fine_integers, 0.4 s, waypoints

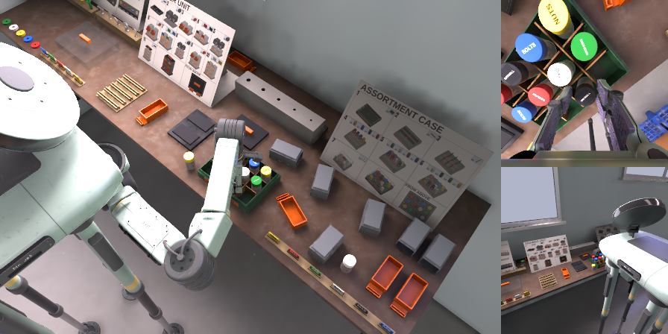R 520 -176 65, 0 0 -100, -69 -72 0, 42. Base. Camera 64 -662 1143, 41 37 -83, 68 -74 0
52019,-17552,6506,29114,-11735,13,4221,0,0,0

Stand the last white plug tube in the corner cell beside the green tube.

51959,-17608,7321,29111,-11736,18,4255,14,8,1
